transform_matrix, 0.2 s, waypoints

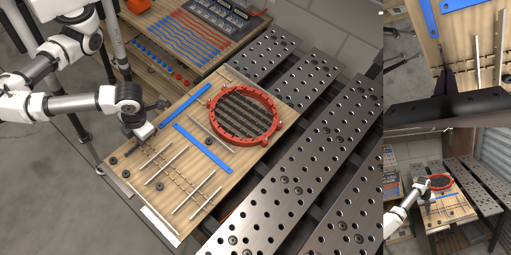R 628 -29 41, 0 0 -100, 99 16 0, 3. Base. Camera 1078 -176 859, -41 32 -85, 60 80 1
matrix: -0.156 0.988 0.000 0.628 0.988 0.156 -0.001 -0.029 0.000 -0.001 -1.000 0.041; gripper: 0.003
base: 0.000 0.000 0.000

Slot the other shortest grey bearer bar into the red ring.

matrix: -0.059 0.998 0.004 0.635 0.998 0.059 -0.003 -0.001 -0.003 0.004 -1.000 0.105; gripper: 0.000
